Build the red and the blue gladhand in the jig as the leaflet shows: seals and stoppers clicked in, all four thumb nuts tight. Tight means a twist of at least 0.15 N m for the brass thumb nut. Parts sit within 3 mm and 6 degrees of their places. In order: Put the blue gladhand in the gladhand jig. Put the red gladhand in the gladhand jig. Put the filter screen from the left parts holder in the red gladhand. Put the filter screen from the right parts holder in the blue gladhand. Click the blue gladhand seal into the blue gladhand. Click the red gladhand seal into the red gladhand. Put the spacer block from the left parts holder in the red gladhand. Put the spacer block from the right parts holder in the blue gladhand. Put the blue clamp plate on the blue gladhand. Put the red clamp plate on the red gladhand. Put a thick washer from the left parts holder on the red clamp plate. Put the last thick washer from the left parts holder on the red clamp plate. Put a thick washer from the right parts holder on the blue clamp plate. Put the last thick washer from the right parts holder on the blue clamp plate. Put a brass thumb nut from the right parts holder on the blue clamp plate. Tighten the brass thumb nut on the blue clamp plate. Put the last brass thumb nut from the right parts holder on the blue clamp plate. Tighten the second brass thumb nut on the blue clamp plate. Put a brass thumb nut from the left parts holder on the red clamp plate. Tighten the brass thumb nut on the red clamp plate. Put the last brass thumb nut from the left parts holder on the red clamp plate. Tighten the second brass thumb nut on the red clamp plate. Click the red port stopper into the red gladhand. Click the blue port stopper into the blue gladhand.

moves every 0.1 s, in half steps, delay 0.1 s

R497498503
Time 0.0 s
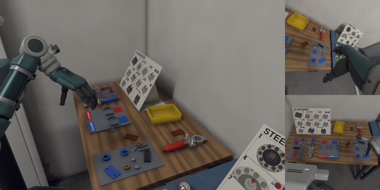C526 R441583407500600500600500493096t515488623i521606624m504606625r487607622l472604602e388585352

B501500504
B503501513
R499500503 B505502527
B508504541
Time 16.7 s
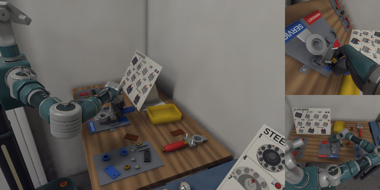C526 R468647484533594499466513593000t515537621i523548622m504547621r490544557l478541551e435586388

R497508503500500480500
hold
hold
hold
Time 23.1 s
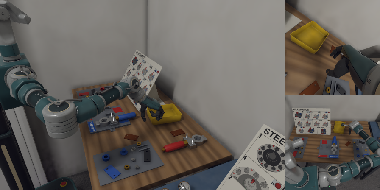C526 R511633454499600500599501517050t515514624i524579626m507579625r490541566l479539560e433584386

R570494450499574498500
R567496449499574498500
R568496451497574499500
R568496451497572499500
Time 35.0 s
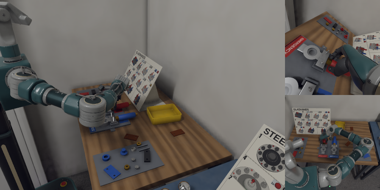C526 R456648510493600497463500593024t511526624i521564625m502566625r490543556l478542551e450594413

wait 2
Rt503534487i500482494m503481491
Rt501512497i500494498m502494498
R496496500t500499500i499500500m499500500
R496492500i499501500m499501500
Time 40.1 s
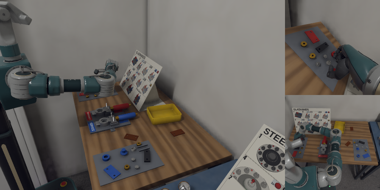C526 R433648573500600499438500578018t517523606i517569608m506543575r490540566l478539560e452597475

R497500499502500499500t500504499i500497499m500500499r500500499
Rt500501501i499502501m500500501r500500501
hold
R496500502
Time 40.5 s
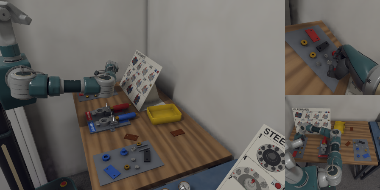C526 R433650573500600500438500578014t517526606i517566607m506543574r490540566l479539560e451598475

Rt500499500i500501500
hold
hold
hold
R497514503
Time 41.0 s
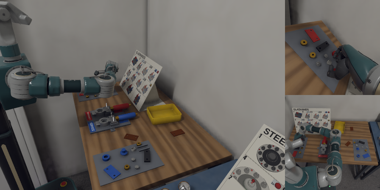C526 R433650573500600500438500578016t517525607i517568608m506543575r490540566l479539560e451598476

R496530506
R496536506
R497526503
R496514502
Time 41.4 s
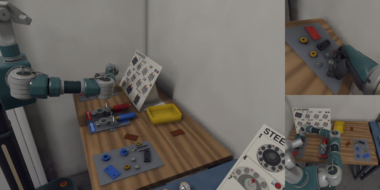C526 R433655574500600500438500578016t517525607i517568608m506543575r490540566l479539560e450600477

hold
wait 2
Rt501505500i501495500
hold
Ri500495500
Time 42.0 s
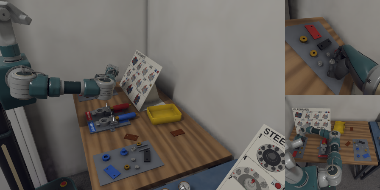C526 R433656574500600500438500578014t517526607i517567608m506543575r490540566l479539560e450601477

Ri500495500
R497500499i500495500
Rt500502500i501495500
R497498499t499500499i500499499m500500499r500500499
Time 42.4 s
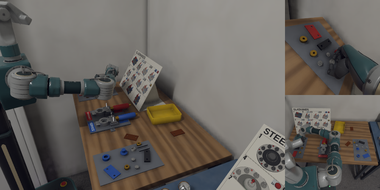C526 R433656574500600500438500578007t518530607i518561608m506543575r490540566l479539560e450601477

Rt500502498i500499498m500500497r500500497l500500498
R498480496l500500497
R499452487500498500500t501504499i501496499m500500497r500500497e510470493
R500434462500494500500m500500497r500500497l501500497
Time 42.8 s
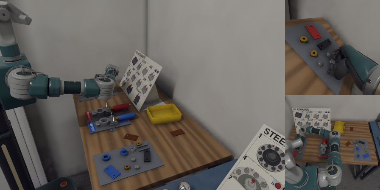C526 R433655574500600500438500578006t518531606i518561607m506543572r490540564l479539558e450601476

R501442427500492500500t500502499m500500497r500500497
R504460399500492500500i500497499m500500497r500501498l500501499
R505474386500494500500l500501499
R505482383498494501500r499501499
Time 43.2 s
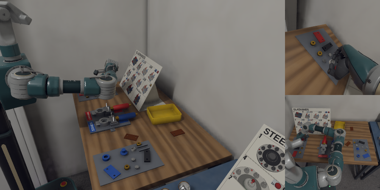C526 R433644562500600501434500575006t518531607i518560608m506543569r490540561l479539555e455595464

R505486381498494501500i501496498m500501499l500501499e508494388
R505486383498492501500r500501499e502486389
R503486382498492501500r500501499
R504486384
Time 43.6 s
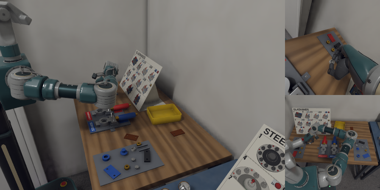C526 R435641538501600501431500573006t518531607i518561608m506544567r490541560l479540554e457593442

R505486381498494501500
R506496385498492501500
R505514392499492503500
R502536418499492503500
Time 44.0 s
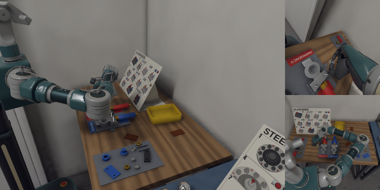C526 R437638514501600501428500569006t518531607i518561608m506544567r490542559l479540554e453592420

R501548453498494501500
R498544486e494508492
R497524499t500501499i500497498
hold
